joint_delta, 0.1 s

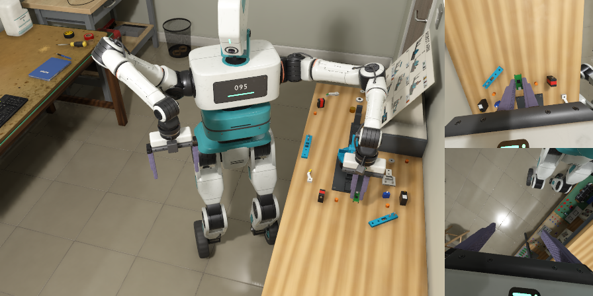R joints -19 139 25 113 -47 72 -145, 391 -284 1063, 0 0 -100, 0 100 0, 128. L joints 107 45 -111 78 -77 84 1, 547 315 955, 1 0 -100, -49 -87 -1, 19. Torso joints 355. Base. Camera 1469 -300 2110, -73 12 -67, 20 98 -4

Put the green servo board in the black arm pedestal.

L505586489622474485542481 B500500500
